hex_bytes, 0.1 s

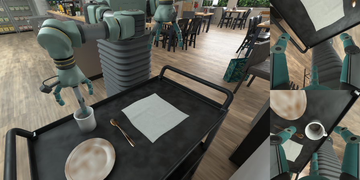R -226 321 389, 0 100 0, -58 0 82, 115, tips 0 -66 146, 57 33 147, -57 33 147. L 125 169 624, 0 100 0, -79 0 -62, 142, tips 0 82 147, 71 -41 147, -71 -41 147. Camera 1279, -1 57 82, 100 2 0

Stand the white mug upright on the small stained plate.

8007FD83E8008008003248008178027F17F980080F7F9800800800800800800800000800800800800800800800800800
